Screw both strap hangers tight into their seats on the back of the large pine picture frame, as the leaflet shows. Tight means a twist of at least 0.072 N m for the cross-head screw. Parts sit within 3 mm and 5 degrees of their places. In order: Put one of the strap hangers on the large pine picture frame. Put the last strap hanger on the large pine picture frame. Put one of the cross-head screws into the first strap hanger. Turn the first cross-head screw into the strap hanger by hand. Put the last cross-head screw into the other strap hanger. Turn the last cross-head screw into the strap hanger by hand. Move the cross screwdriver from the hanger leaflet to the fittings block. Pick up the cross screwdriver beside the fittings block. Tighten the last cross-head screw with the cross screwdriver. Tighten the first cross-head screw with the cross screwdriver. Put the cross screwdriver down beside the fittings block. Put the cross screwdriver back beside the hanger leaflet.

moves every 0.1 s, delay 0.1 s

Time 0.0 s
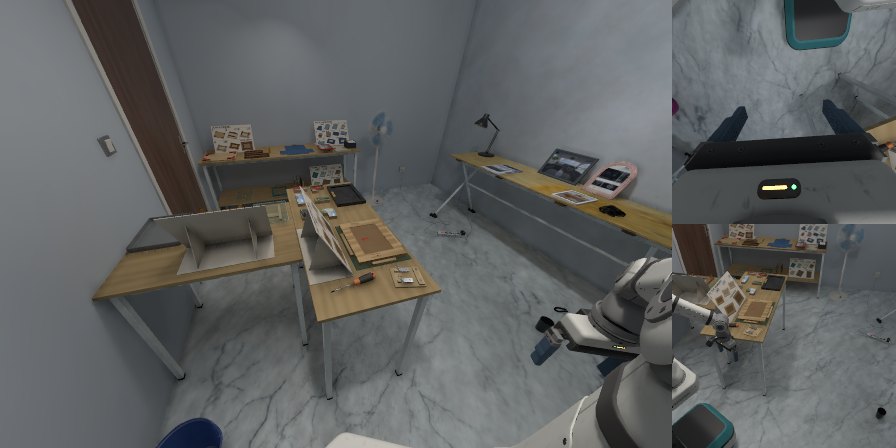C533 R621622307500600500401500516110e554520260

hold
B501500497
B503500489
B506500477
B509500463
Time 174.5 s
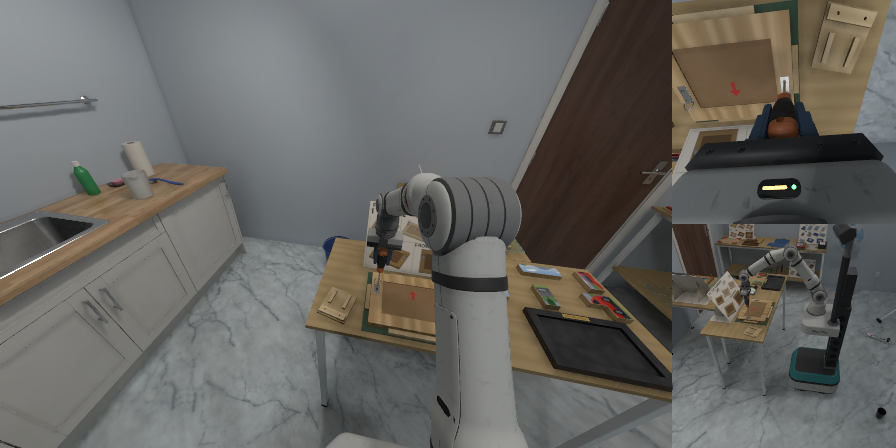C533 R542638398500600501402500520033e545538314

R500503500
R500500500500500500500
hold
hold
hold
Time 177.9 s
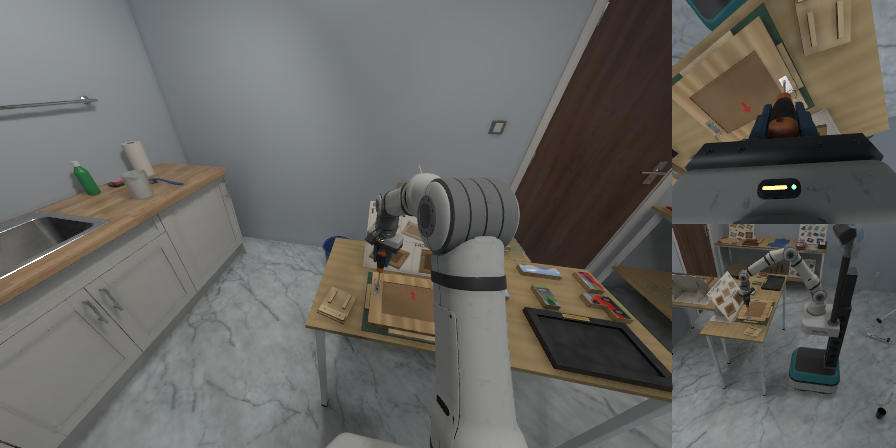C533 R542639398501600500418500557033e545539315

hold
hold
hold
R500501500
hold
R500502500
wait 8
R500503500
hold
R500504500
hold
R500504500500503500500
R500504500500510500500
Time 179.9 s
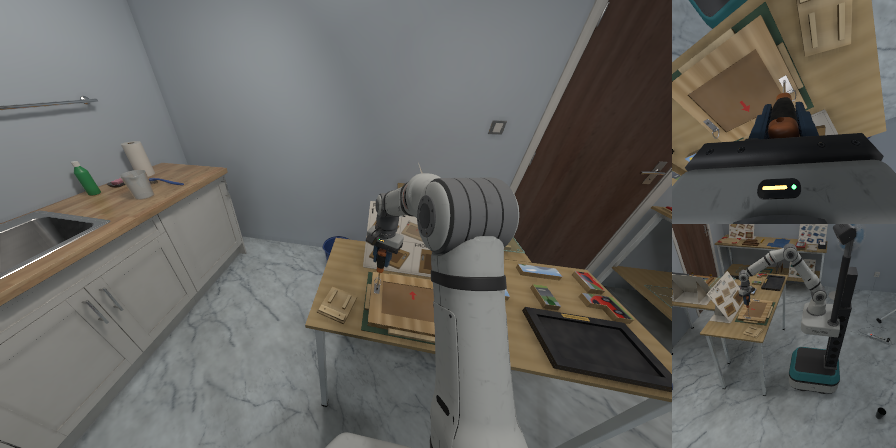C533 R542639398501600500419500558033e545539315

R500504500500516500500
R500504500500518500500
R500504500500518500500
R500504500500517500500
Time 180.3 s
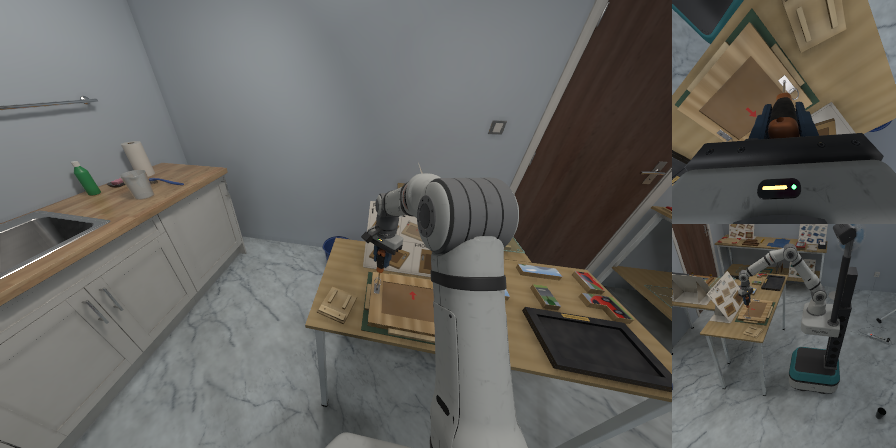C533 R542639398501600500435500576033e545539315

R500504500500517500500
R500504500500518500500
R500504500500518500500
R500504500500518500500
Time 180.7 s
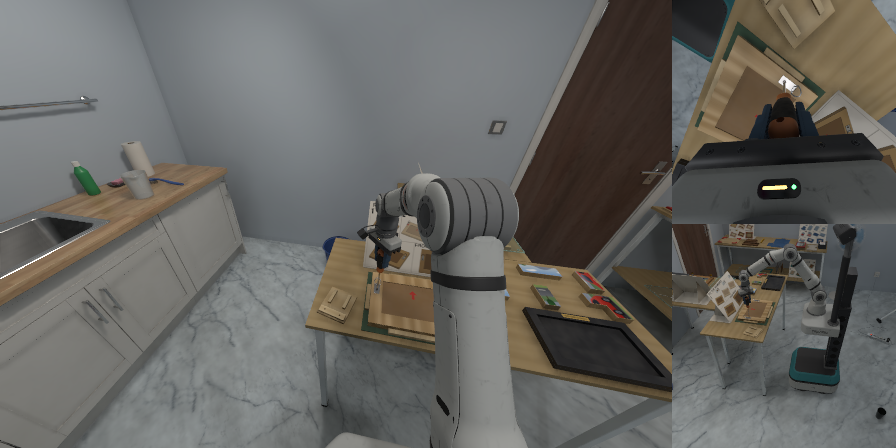C533 R542639398501600500456500590033e545539315

R500504500500518500500
R500504500500518500500
R500504501499518500500
R500504501499517500500
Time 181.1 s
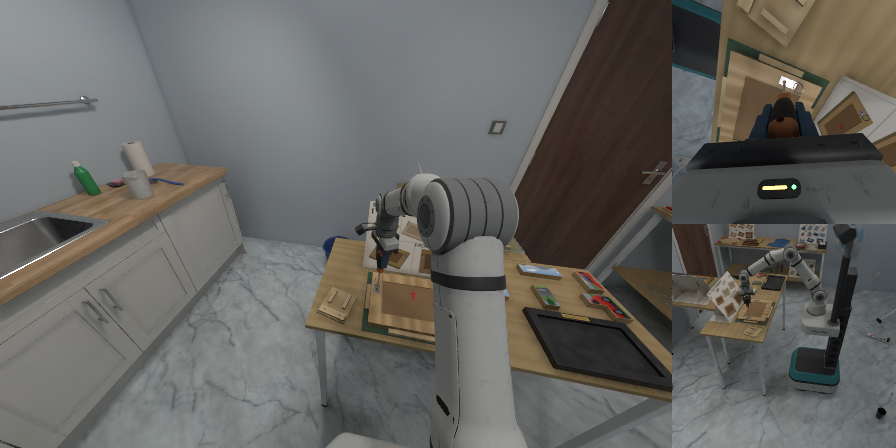C533 R543639398501600499480501598033e545539315

R500504500500517500500
R500504500500518500500
R500504500500518500500
R500504500500518500500
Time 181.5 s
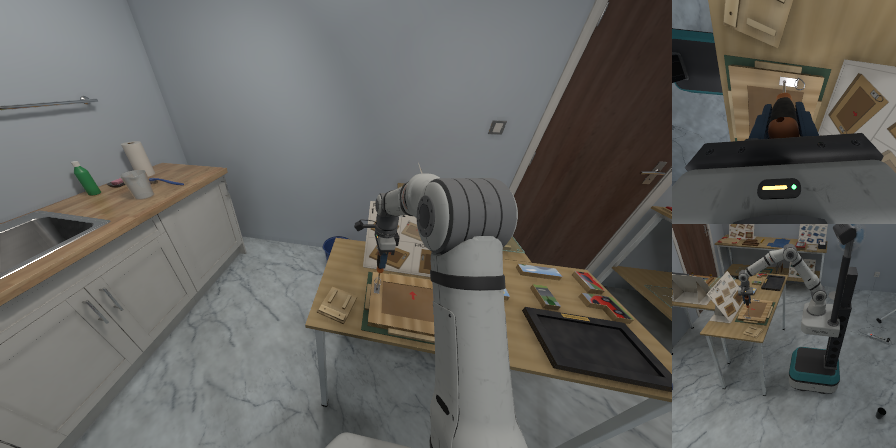C533 R543639398501600499505501600033e545539315

R500504500500518500500
R500504500500518500500
R500504500500518500500
R500504500500518500500
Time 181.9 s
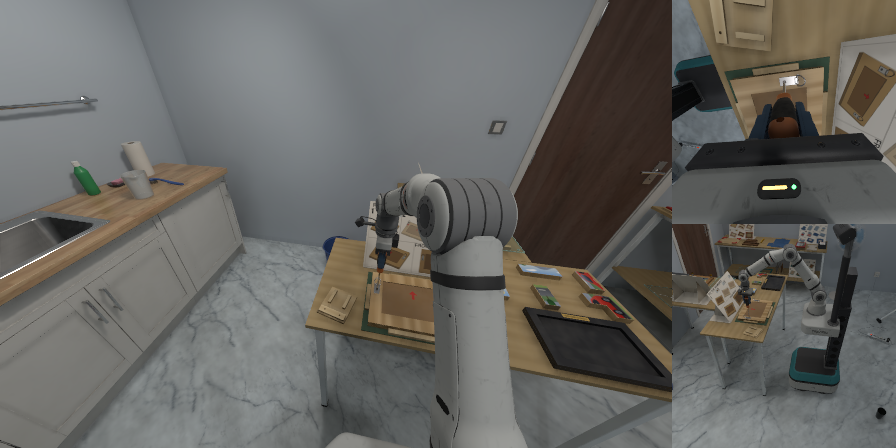C533 R543639398501600499530501595033e545539315

R500504500500518500500
R500504500500518500500
R500504500500518500500
R500504500500517500500
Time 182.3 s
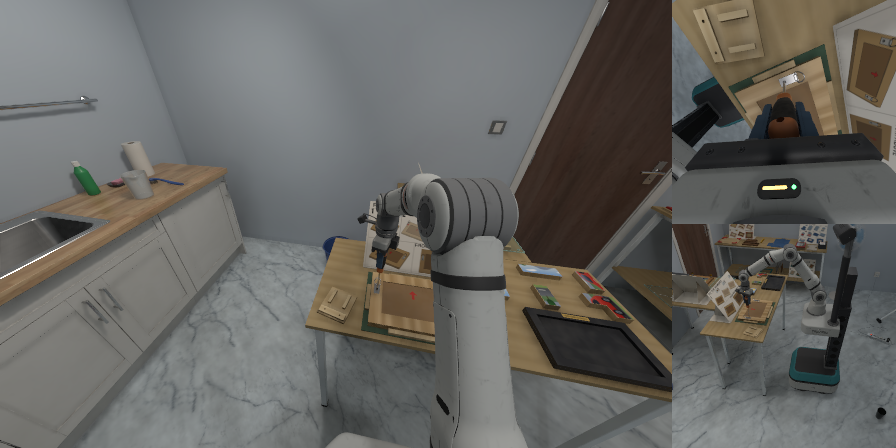C533 R543639398500600499553501585033e545539315

R500504501499517500500
R500504500500518500500
R500501500500513500500
R500499500500505500500
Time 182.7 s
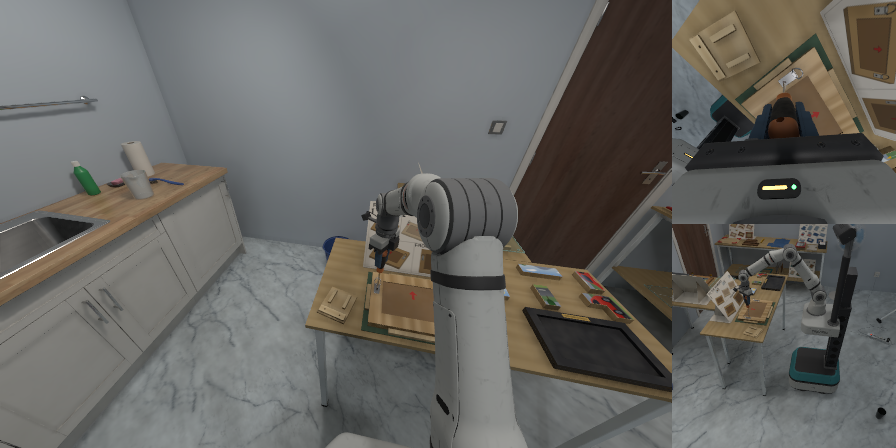C533 R543639398500600499571501571033e545539315

R500498500500498500500
R500498500500495500500
R500498500500496500500
R500498500
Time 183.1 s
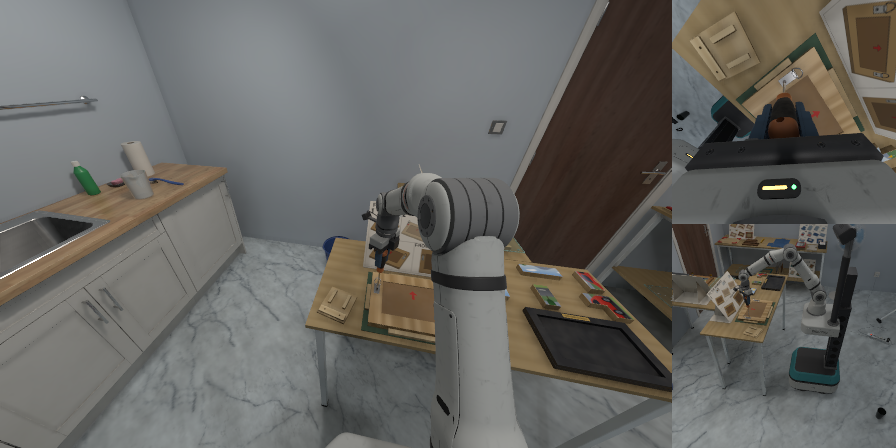C533 R543638398500600499568501573033e545539315

R500497500
hold
R500498500
hold
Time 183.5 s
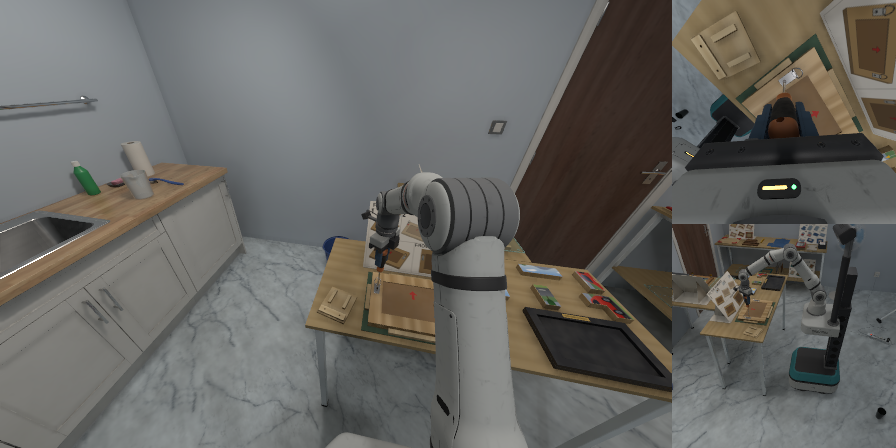C533 R543637398500600499568501574033e545539315

hold
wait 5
R500499500500490500500
R500499500500473500500
R500499500500461500500
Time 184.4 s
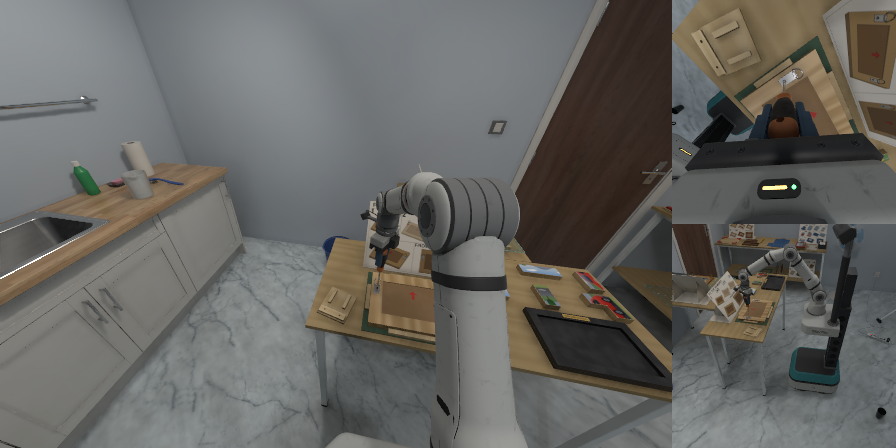C533 R543637398500600499554501584033e545539315

R500500500500457500500
R500500500500456500500
R500500500500456500500
R500499500500456500500
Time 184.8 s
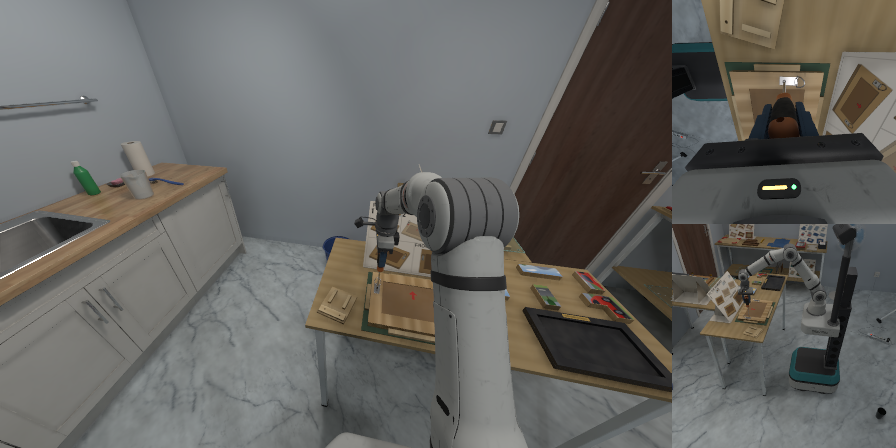C533 R542638398501600499494501600033e545539315

R500499500500456500500
R500500500500456500500
R500500499500456500500
R500499499500456500500
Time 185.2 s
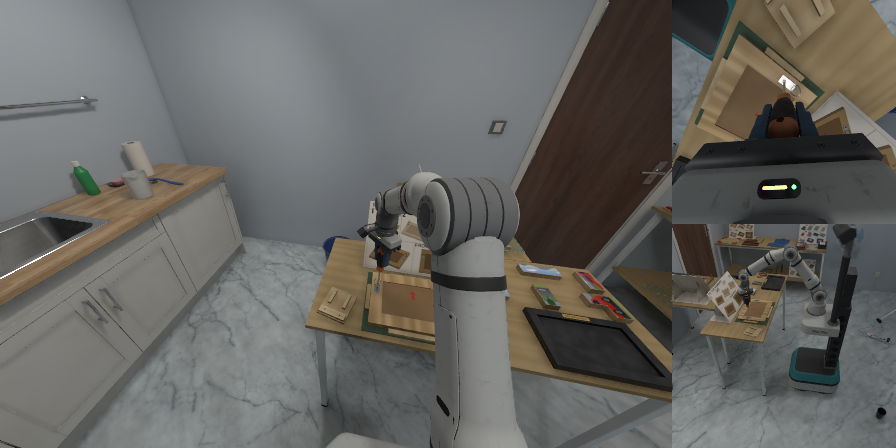C533 R542637398501600500430501571033e545538314

R500499500500456500500
R500500500500456500500
R500500500500455500500
R500500500500455500500
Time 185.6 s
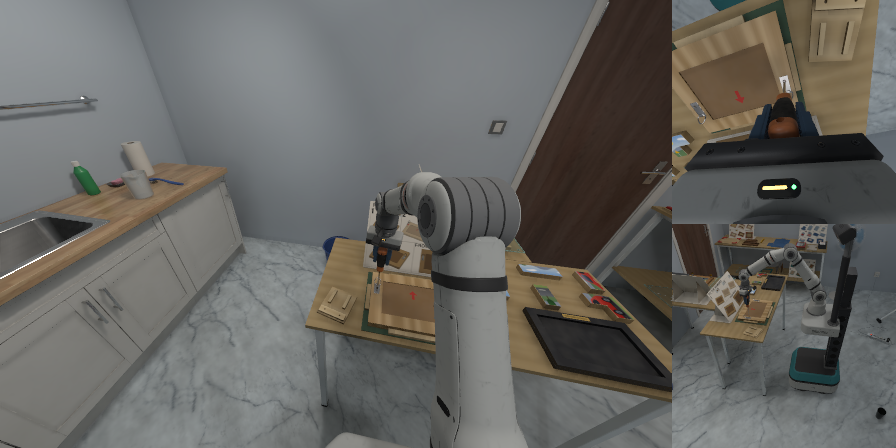C533 R542637398501600501403501522033e545538314

R500500500500456500500
R500500500500456500500
R500499499500456500500
R500499499500456500500
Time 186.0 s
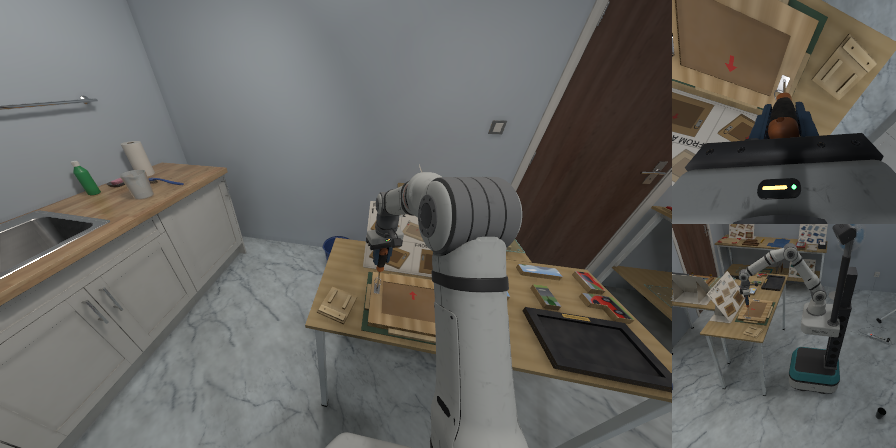C533 R542637398500600501409501459033e545538314

R500500499500456500500
R500500499500465500500
R500500499500482500500
hold
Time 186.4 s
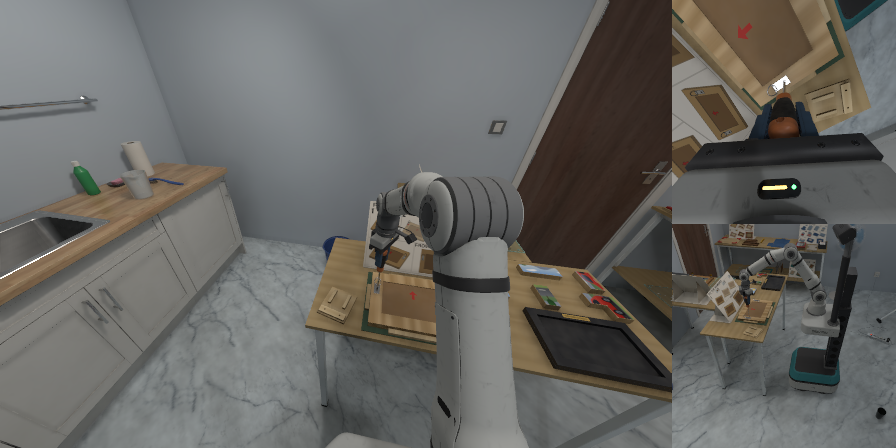C533 R542638397500600501437501422033e545538313

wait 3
R500499500
R500499501
hold
hold
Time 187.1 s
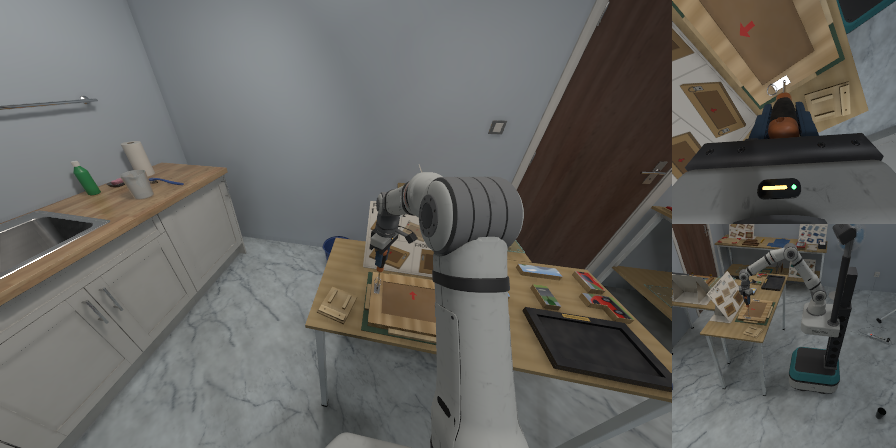C533 R542638398500600501437501422033e545538314

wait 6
R500500500
R500501500
R500502500
R500503500
R500503500
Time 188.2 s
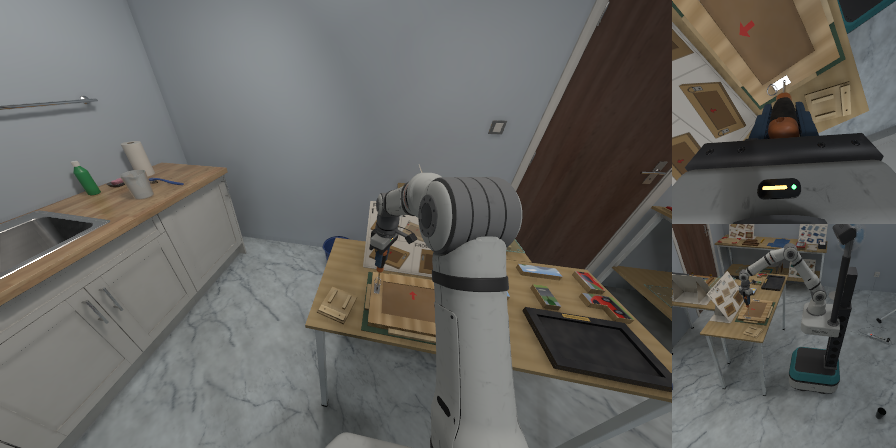C533 R542638398500600501437501422033e545538314

R500502500
R500502500
hold
R500502499
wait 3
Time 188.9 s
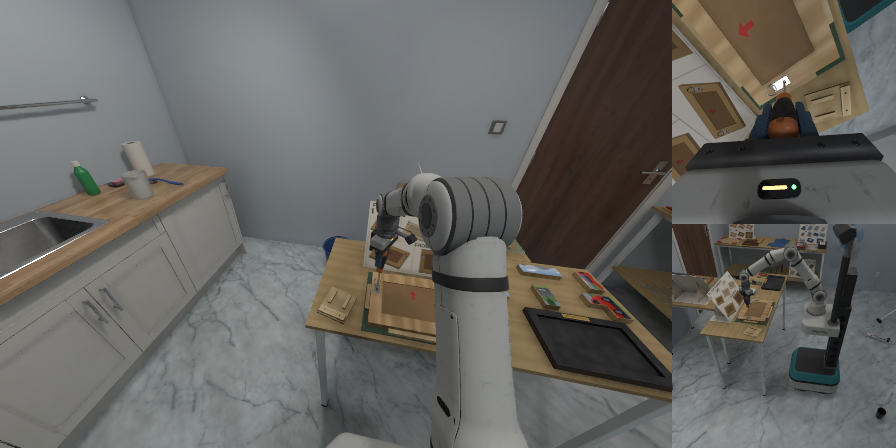C533 R542639398500600502437501422033e545538314

R500503500
hold
R500504500
hold
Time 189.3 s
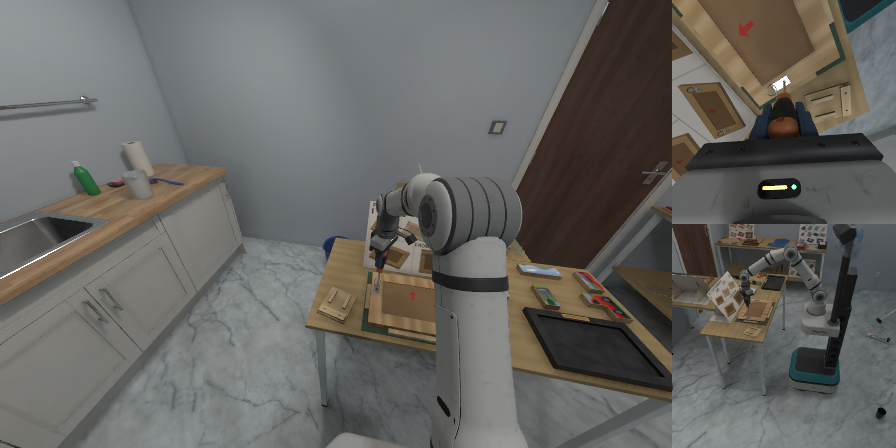C533 R542639398500600501437501422033e545538314

R500503500500506500500
R500504500500516500500
R500504500500524500500
R500504501499528500500
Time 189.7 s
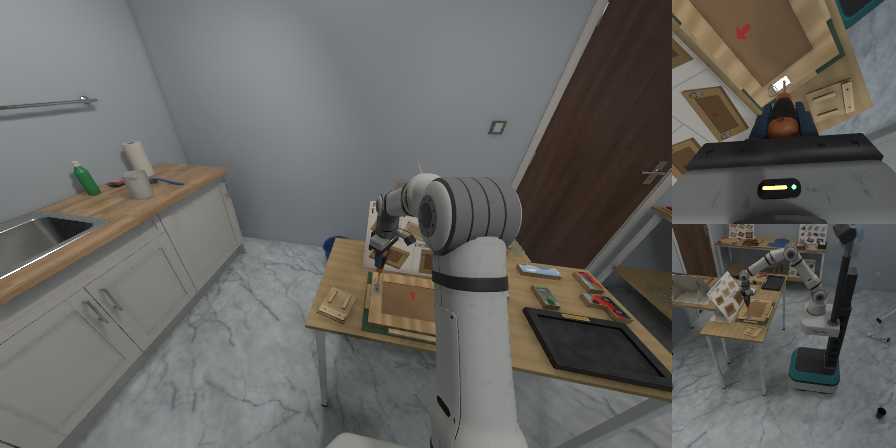C533 R542639398500600502427501432033e545538314

R500504501499528500500
R500504500500528500500
R501504500500528500500
R500504500500528500500
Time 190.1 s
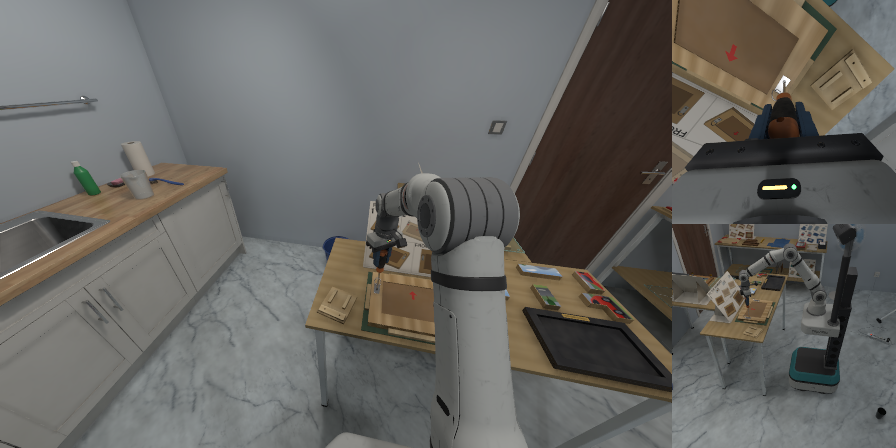C533 R542639398500600501406501466033e545539315

R500504499500528500500
R501504499500528500500
R500504499500528500500
R500504501499528500500
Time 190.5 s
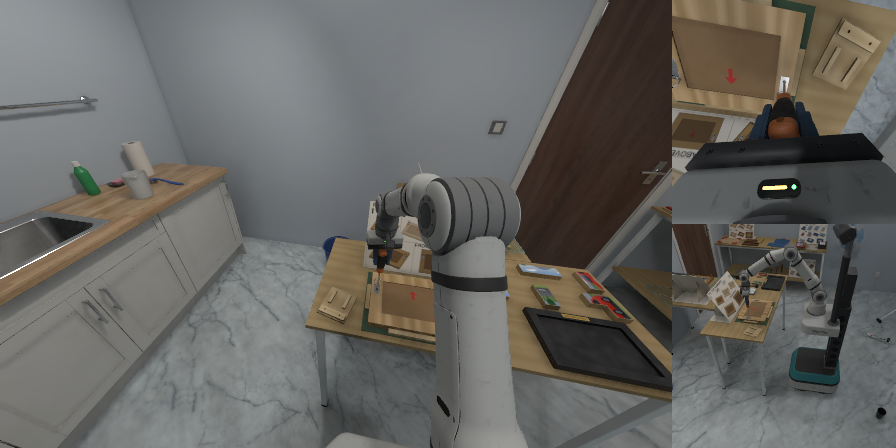C533 R542639398500600501400500505033e545538315

R501504501499528500500
R500504499500528500500
R501504499500528500500
R499504499500528499500
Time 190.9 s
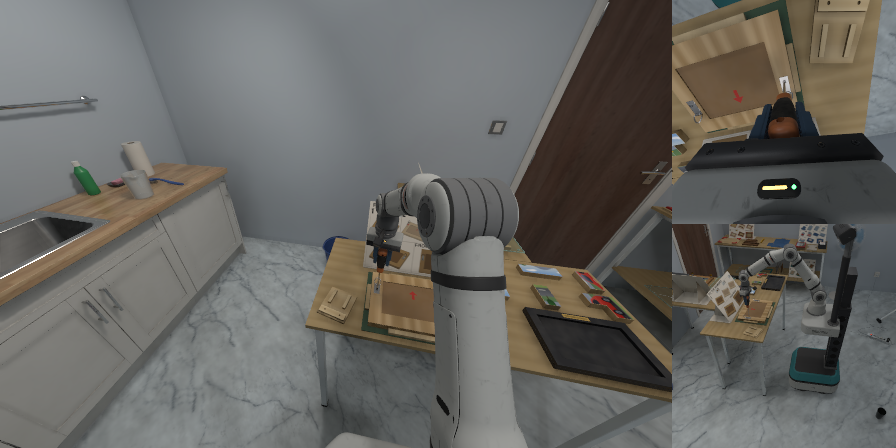C533 R542639398501600501413500548033e545539315

R500504501499528500500
R500504499500528500500
R500504499500528500500
R500504499500528500500
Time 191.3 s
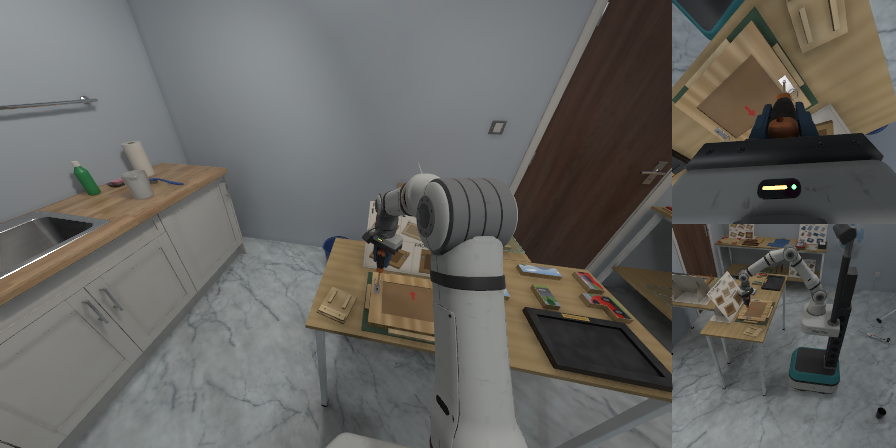C533 R542639398501600500435500576033e545539315

R500504501499528500500
R500504501499528500500
R500504499500528500500
R500504499500528500500
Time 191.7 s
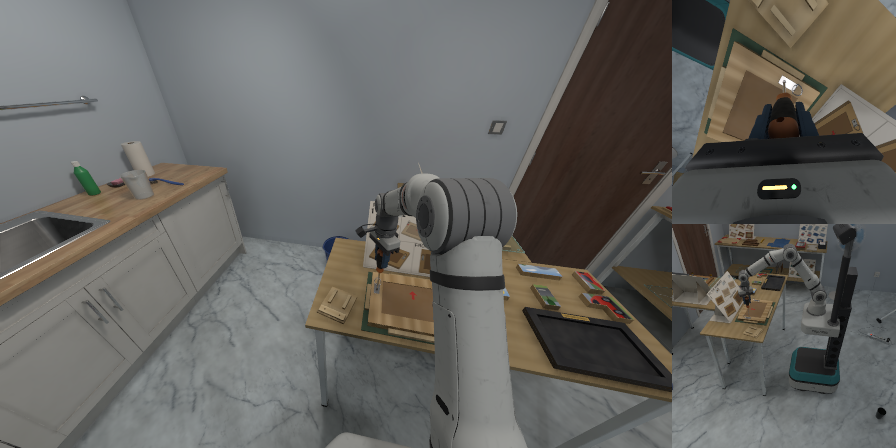C533 R542639398501600499469501595033e545539315

R500504499500528500500
R500504501499528500500
R500504499500528500500
R500504499500528500500
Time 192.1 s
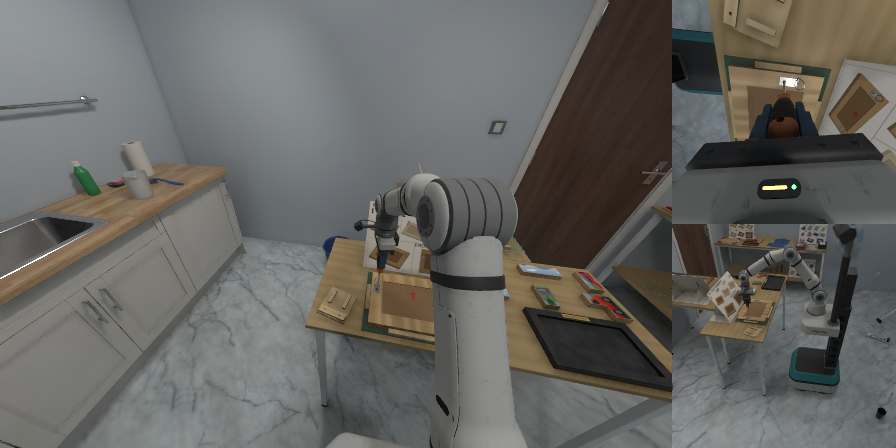C533 R542639398501600499509501600033e545539315

R500504500500528500500
R500504501499528500500
R500504499500528500500
R500504500500528500500
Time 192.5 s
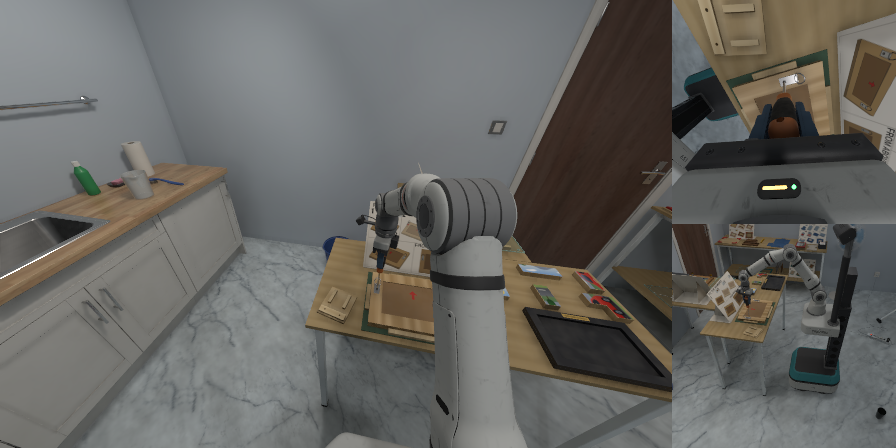C533 R542639398501600499547501588033e545539315

R500501500500521500500
R500499500
R500498500500500500500
R500498500500495500500
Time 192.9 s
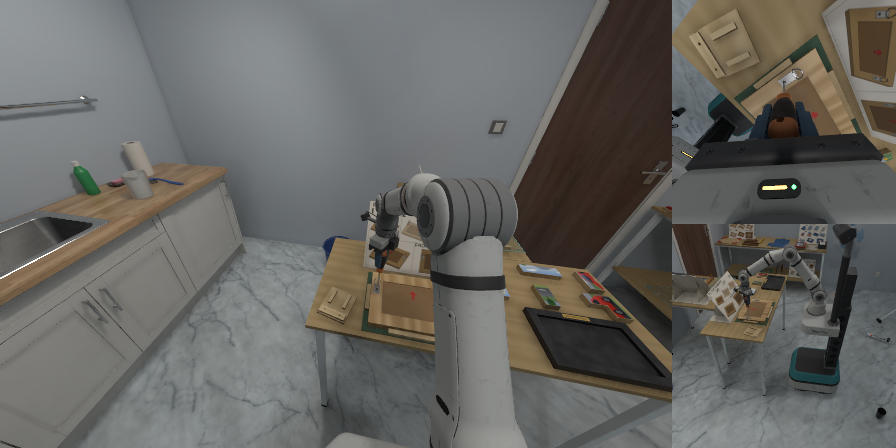C533 R542639397501600499566501575033e545539315

R500498500
R500498500500498500500
R500497499
R500497500
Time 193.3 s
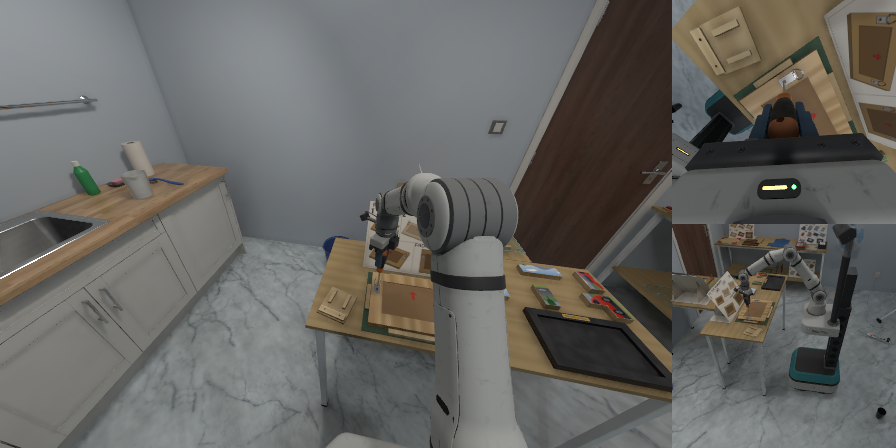C533 R542638398501600499562501578033e545539315

R500498500
hold
hold
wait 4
R500499500500490500500
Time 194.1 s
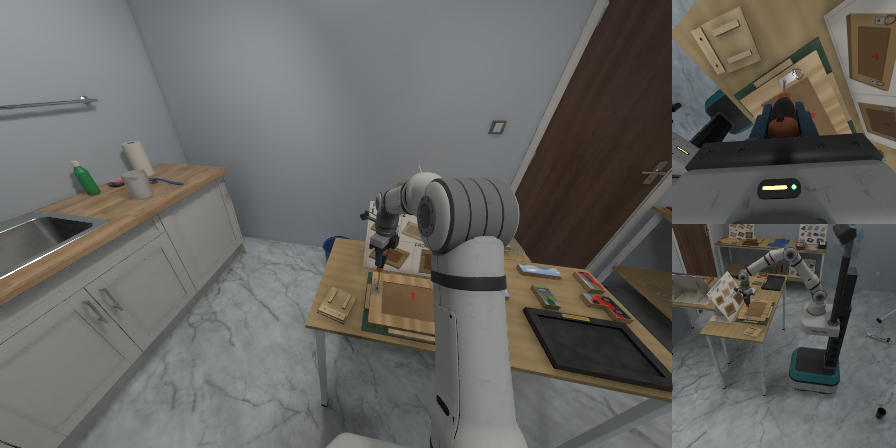C533 R542638398501600499562501578033e545539315

R500499500500473500500
R500499500500461500500
R500500500500457500500
R500500499500456500500
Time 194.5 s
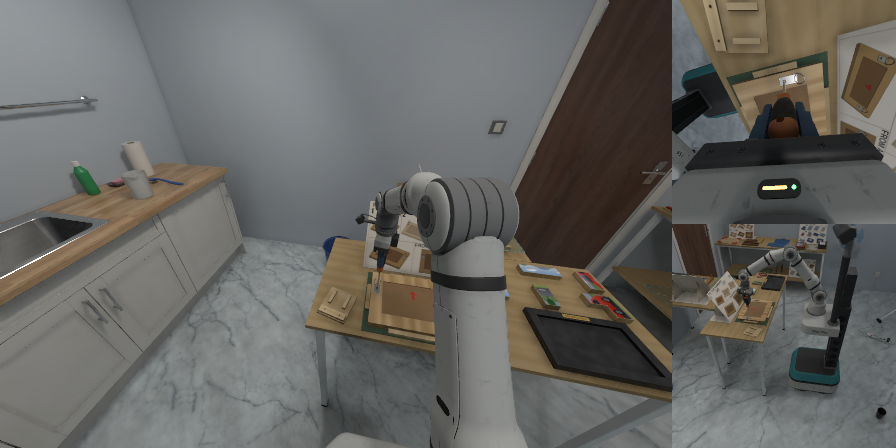C533 R542637398501600499519501598033e545539314

R500500499500456500500
R500499500500456500500
R500499500500456500500
R500500500500456500500
